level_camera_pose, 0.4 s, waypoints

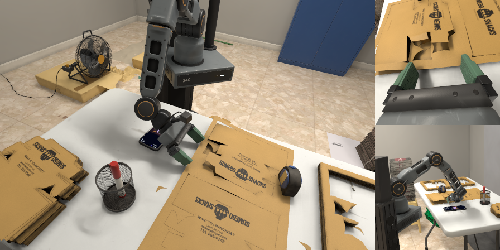R 49 486 436, 76 56 -34, -41 0 -91, 94. Camera 514, 4 66 75, 100 -7 0
R512621359576556466459500409094

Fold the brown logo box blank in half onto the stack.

R513616361576556466459500409094
